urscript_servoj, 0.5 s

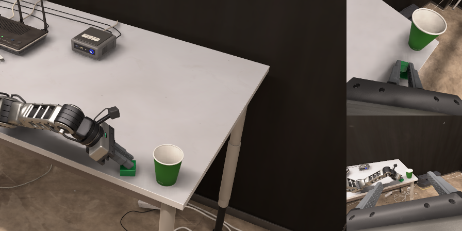R joints 49 22 -27 143 -117 69 9, 325 28 323, 34 93 -14, 93 -31 19, 110. L joints -6 44 13 123 -161 81 41, 435 453 40, 62 37 -69, 51 -86 0, 18. Torso joints 405. Camera 924 -472 994, -30 74 -60, 90 42 7
servoj([0.8536, 0.3896, -0.4677, 2.4982, -2.0433, 1.2017, 0.1487]) # right
rq_move(0) # right
servoj([-0.1098, 0.7648, 0.2338, 2.1474, -2.8104, 1.4179, 0.7129]) # left
rq_move(214) # left
set_torso([0.405])

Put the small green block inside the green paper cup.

servoj([0.8535, 0.3895, -0.4680, 2.4972, -2.0432, 1.2013, 0.1480]) # right
servoj([0.0339, 0.9324, 0.3368, 2.1227, -2.4527, 1.4810, 0.5112]) # left
rq_move(230) # left
